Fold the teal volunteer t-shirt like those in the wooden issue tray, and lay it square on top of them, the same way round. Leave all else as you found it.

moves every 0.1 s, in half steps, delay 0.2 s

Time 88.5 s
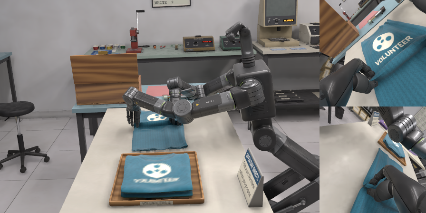C518 R517690769500600500500500400003t516532625i521551626m508550626r487549622l472549609e554673850 L460690769500600500500500400003t515463625i520445626m504446626r487453622l472451609e522653706

R502452498502500500500 L502450498502500500500
R502452498 L502452498504500499500
R502452498504500499500 L502452498504500499500
R502450500504500499500 L502452498506500499500e495474495
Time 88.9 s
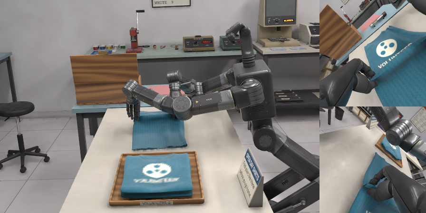C518 R517680768500600500500500400003t516532625i521551626m509550627r487549622l472549609e550668849 L460679769500600501499501400003t515463625i520445626m504446626r487453622l472451609e521649706

R502452500504500499500 L502452500506500501500
R502454498504500499500 L502454498508500499500
R502454498506500501500 L504454497508500499500
R502454498506500501500 L504456497510500499500
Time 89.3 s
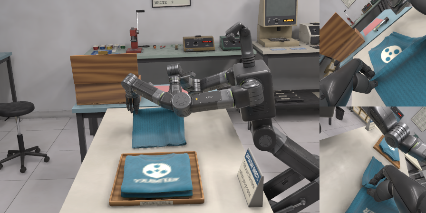C518 R517671769500600502500502400003t516532625i521551626m509550626r487549622l472549609e546662848 L460671769500600504499504400003t515463625i520445626m504446626r487453622l472451609e520644705

R502460498506500499500 L504462497508500501500
R504466497506500499500 L502468498508500501500
R502476500 L502476498506500499500
R502482500 L502482498504500499500
